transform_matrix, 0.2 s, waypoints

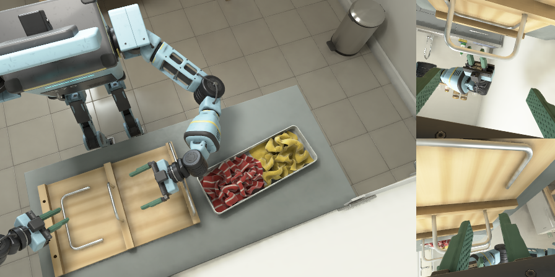R 572 -160 120, -32 67 -67, -91 -41 3, 34. L 583 110 158, 6 -97 -24, 100 6 0, 108. Base. Camera 840 216 1205, -32 15 -94, 34 94 4
right matrix: 0.248 -0.914 -0.322 0.572 -0.623 -0.405 0.669 -0.160 -0.742 0.035 -0.669 0.120; gripper: 0.034
left matrix: -0.015 0.998 0.057 0.583 0.243 0.059 -0.968 0.110 -0.970 -0.001 -0.244 0.158; gripper: 0.108
base: 0.000 0.000 0.000

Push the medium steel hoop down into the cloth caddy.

right matrix: 0.396 -0.863 -0.313 0.572 -0.612 -0.502 0.611 -0.165 -0.685 -0.050 -0.727 0.116; gripper: 0.031
